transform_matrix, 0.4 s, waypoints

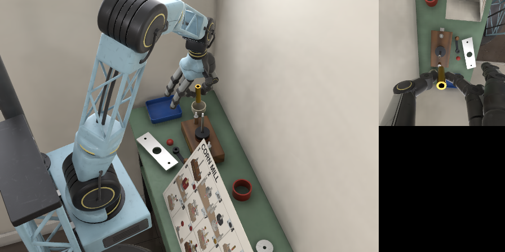R 524 230 281, 1 1 -100, -99 17 -1, 13, tips 0 -21 175, 30 99 175, 0 16 178, -30 100 175. Camera -53 -772 1482, 30 56 -77, 88 -48 -1
matrix: -0.168 -0.986 0.012 0.524 -0.986 0.168 0.008 0.230 -0.010 -0.011 -1.000 0.281; gripper: 0.013; thumb: 0.000 -0.021 0.175; index: 0.030 0.099 0.175; middle: 0.000 0.016 0.178; ring: -0.030 0.100 0.175

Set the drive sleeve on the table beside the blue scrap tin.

matrix: -0.040 -0.999 0.008 0.499 -0.999 0.040 0.010 0.322 -0.010 -0.008 -1.000 0.186; gripper: 0.000; thumb: 0.000 -0.008 0.170; middle: 0.000 -0.006 0.168; ring: -0.030 0.099 0.175
